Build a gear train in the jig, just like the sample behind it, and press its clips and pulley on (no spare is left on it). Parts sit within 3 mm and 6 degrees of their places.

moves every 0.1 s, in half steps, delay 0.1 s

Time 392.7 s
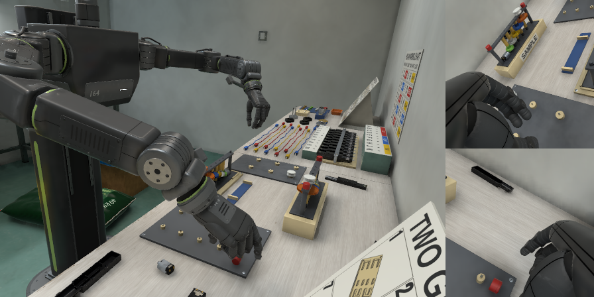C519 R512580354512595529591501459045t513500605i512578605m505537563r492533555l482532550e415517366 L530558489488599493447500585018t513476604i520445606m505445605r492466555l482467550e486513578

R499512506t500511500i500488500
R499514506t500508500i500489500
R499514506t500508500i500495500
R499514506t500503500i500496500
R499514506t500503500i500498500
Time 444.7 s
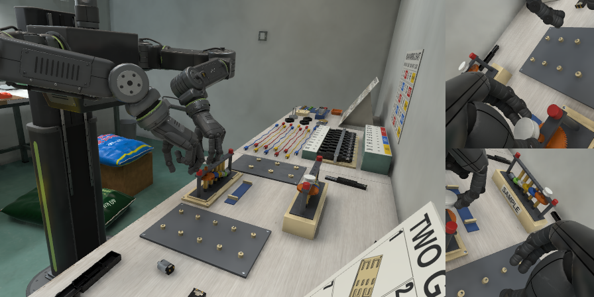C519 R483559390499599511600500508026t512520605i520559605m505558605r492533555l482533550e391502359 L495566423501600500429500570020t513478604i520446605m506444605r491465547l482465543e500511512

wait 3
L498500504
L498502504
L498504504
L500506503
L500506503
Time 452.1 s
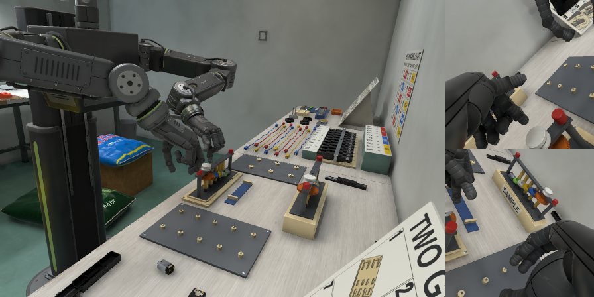C519 R483559390499599511600500508026t512520605i520559605m505558605r492533555l482533550e391502359 L495566424517594471432533566000t542426576i513448608m505462569r491465568l477466566e501520522

Lt479534493r500500493l503501494
Lt479534493l501500496
L498500501t478534493i501507499
L498502501l500499497
Li501505499
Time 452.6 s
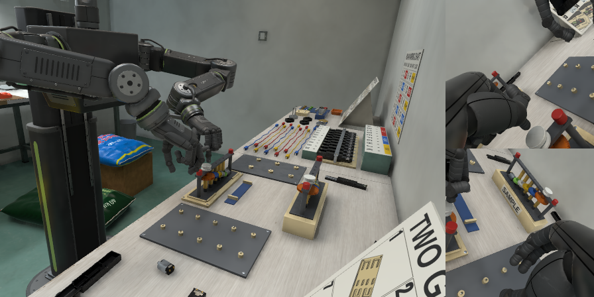C519 R483559390499599511600500508026t512520605i520559605m505558605r492533555l482533550e391502359 L495566424517594471432533566000t527444571i514455606m505464563r491466556l481468551e501520522

L498502504t494510498i500501500
Li500498501
Li500497501
Lt495506498
Li499495502
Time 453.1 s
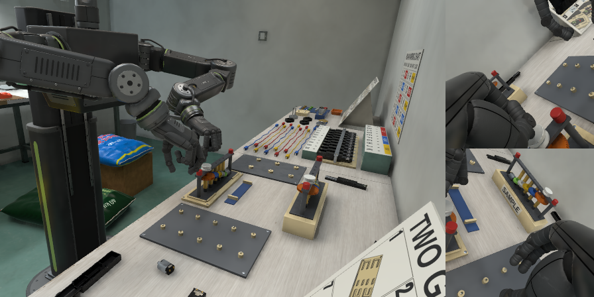C519 R483559390499599511600500508026t512520605i520559605m505558605r492533555l482533550e391502359 L495567424517594471432533566000t525455571i516469601m505464563r491466556l481467550e501520522

Li499494503
hold
hold
Lt494506498i499494502
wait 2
Li499493503
Li499493503
hold
L502498499i499493503
L505500496
L508502494t495504497
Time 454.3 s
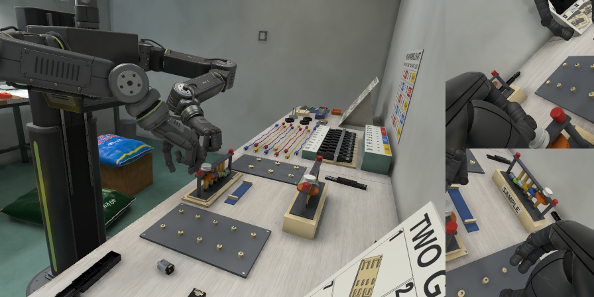C519 R483559390499599511600500508026t512520605i520559605m505558605r492533555l482533550e391502359 L495567424517594471432533566000t525457571i516469601m505464563r491466556l481467550e501520522

L511504495t495504498
L509502496
hold
Lt495504497
Lt494505498
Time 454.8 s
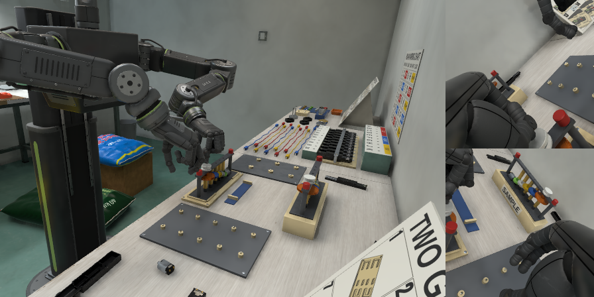C519 R483559390499599511600500508026t512520605i520559605m505558605r492533555l482533550e391502359 L497567423517594471432533566000t525457571i516469601m505464563r491466556l481467550e501520521

Lt494504498
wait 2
L498502501
L498508501t495504497
L498514501t494505498
L500516503t494504498
L500518503
L500520503i498492503
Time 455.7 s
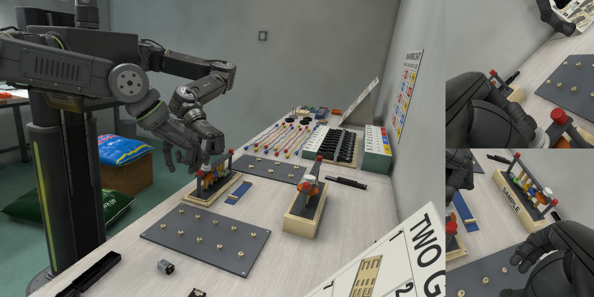C519 R483559390499599511600500508026t512520605i520559605m505558605r492533555l482533550e391502359 L497568422517594470432533566000t525457571i516469601m505464563r491466556l481467550e501521521

L500522503i498491504
Lt495504497i498490504
Lt495504498i498489504
Li498488504
L501522502i497487505
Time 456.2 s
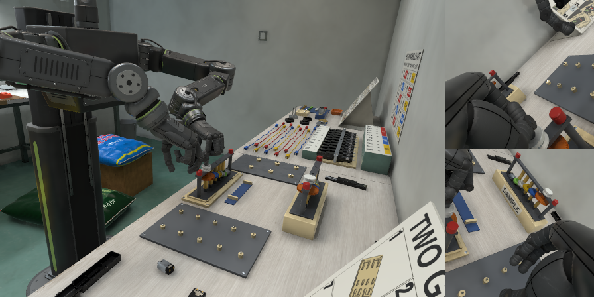C519 R483559390499599511600500508026t512520605i520559605m505558605r492533555l482533550e391502359 L496569423517594470433534566000t525457571i516468601m505464563r491466556l481467550e501522521

Lt495504497i497487505
Lt494505498i497486505
Li497485505
hold
Lt495505497i497484505
L501522502t495505498i497483505
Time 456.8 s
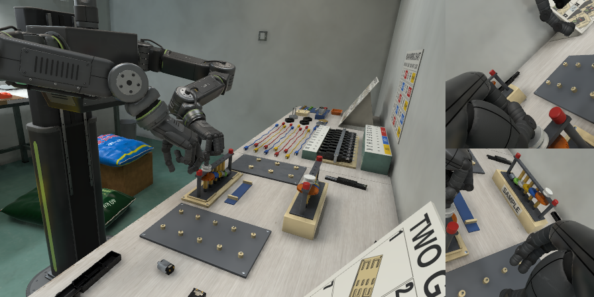C519 R483559390499599511600500508026t512520605i520559605m505558605r492533555l482533550e391502359 L496569423517594470433534566000t525456572i516467602m505464563r491466556l481467550e501522521

Lt495505497i497482505
Lt495505498i496481505
L503520500t495505497i496481505
Lt495505498i496480505
Lt495505497i496479505
Lt495505498i496478505
L502502499500500500500t495505497i496479505
L503508500t495505498
L504504499501500502500t495505497i496480505
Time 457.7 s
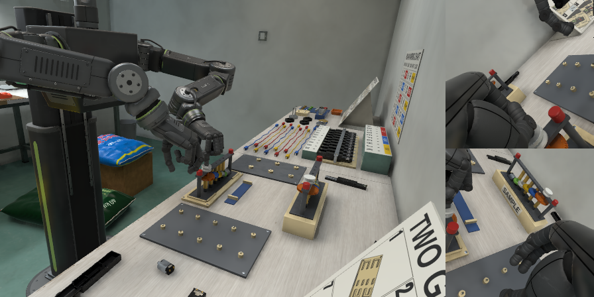C519 R483559390499599511600500508026t512520605i520559605m505558605r492533555l482533550e391502359 L496569423517594470433534566000t525456572i516466602m505464563r491466556l481467550e501522521

L503492500t495505498
L501486502507498502500t495505497
L500484500512498506500t495505498
L496484501517500510500t494504495i498488504
L494488502521500512500t494506497i499496502
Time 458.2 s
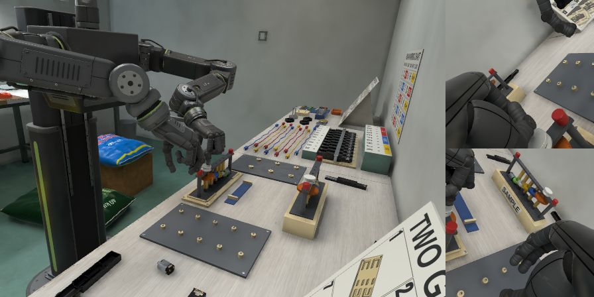C519 R483559390499599511600500508026t512520605i520559605m505558605r492533555l482533550e391502359 L497568422515595474432529567000t525456572i515464603m505464563r491466556l481467550e501521521

L496490501523500511500t495506496i500497501
L497494502524500512500t493507496i499497501e498466474
L496494501524500512500t493507497i499496502
L497494502522500513500t494506495i499494503
L497494502521500512500t494503496
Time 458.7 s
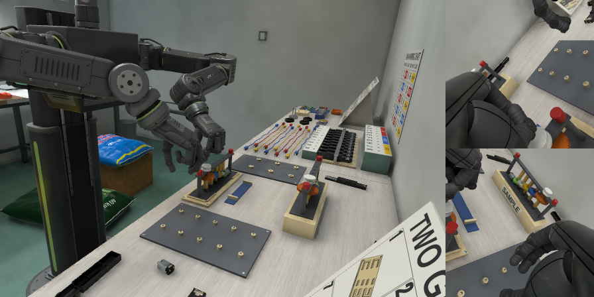C519 R483559390499599511600500508026t512520605i520559605m505558605r492533555l482533550e391502359 L496566423507599488430514570000t524458573i516469601m505464563r491466556l481467550e501515516

L496494501519500513500t494504495
L497494502517500510500t494502495i499495502
L497494502513500508500t494502496
L498496501t495502495
hold
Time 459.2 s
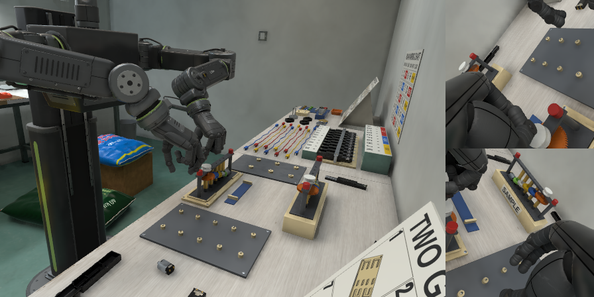C519 R483559390499599511600500508026t512520605i520559605m505558605r492533555l482533550e391501359 L495565423500600500429500571000t524459573i516467602m505464563r491466556l481467550e500511513

Lt495502496
Lt495502495
hold
Lt495502496
Lt495502495
Lt497501498
